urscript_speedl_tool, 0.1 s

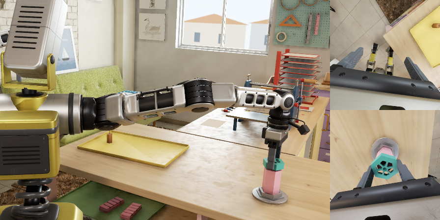R 373 446 1110, -1 100 0, -51 0 -86, 58. L -488 273 1390, 0 100 0, 98 0 19, 110. Base. Camera 569, 1 25 97, 100 -4 0

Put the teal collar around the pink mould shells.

speedl(in_tool([0.005, 0.004, 0.012, 0.00, 0.00, 0.00]), a=5) # right
rq_move(138) # right
speedl(in_tool([0.000, 0.000, 0.000, 0.00, 0.00, 0.00]), a=5) # left
rq_move(0) # left
set_base([0.000, 0.000, 0.00])
